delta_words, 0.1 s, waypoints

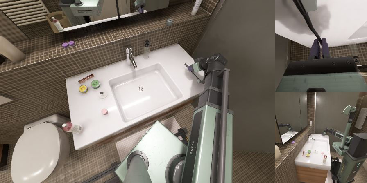R 373 546 475, -22 85 49, -92 -1 -40, 9. Base. Camera 1405, 0 88 47, 100 0 0

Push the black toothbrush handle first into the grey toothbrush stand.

R up 37 tipaway 0 close 9 B500500500
